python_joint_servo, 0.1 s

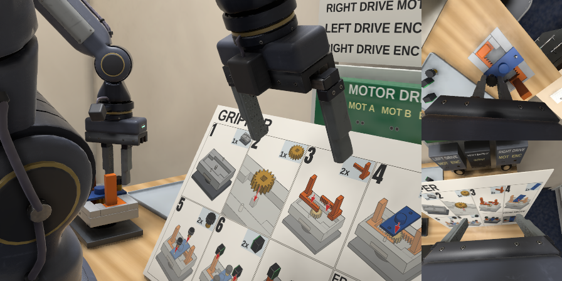R joints -4 -14 3 130 -30 44 22, 351 -240 272, 43 0 -91, -1 -100 0, 110. L joints 18 25 17 121 -42 43 -112, 376 235 101, -1 -1 -100, -60 80 0, 24. Torso joints 532. Base. Camera -29 -571 379, 61 76 -22, 79 -62 1
right.servo_j([-0.074, -0.251, 0.060, 2.268, -0.524, 0.776, 0.376])
right.gripper.move(0.110)
left.servo_j([0.309, 0.443, 0.298, 2.110, -0.734, 0.744, -1.952])
left.gripper.move(0.024)
torso.move(0.532)
base.move(0.000, 0.000, 0.000)

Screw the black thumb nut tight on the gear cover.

right.servo_j([-0.074, -0.251, 0.059, 2.268, -0.524, 0.776, 0.376])
left.servo_j([0.318, 0.444, 0.312, 2.108, -0.739, 0.750, -2.007])
left.gripper.move(0.000)
